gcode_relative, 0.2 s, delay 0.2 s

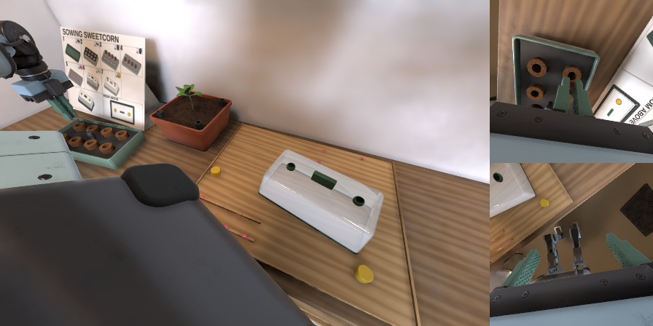R 339 -136 271, 0 0 -100, 0 -100 0, 110. L 137 817 91, 0 0 -100, 86 51 0, 8. Base. Head 46 48. Camera 193 57 412, 47 48 -74, 72 -70 0

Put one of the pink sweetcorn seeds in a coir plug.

T2 G91 G1 X0.2 Y0.3 Z-2.2 A0.0 B0.0 C0.0 S5.9
